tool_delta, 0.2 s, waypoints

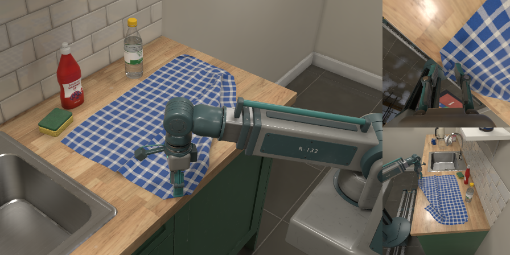R -2 917 894, 0 100 0, -20 0 98, 38. Base. Camera 1124, 2 63 78, 100 -4 0

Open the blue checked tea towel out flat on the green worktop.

R488508470500500500497 B500500500
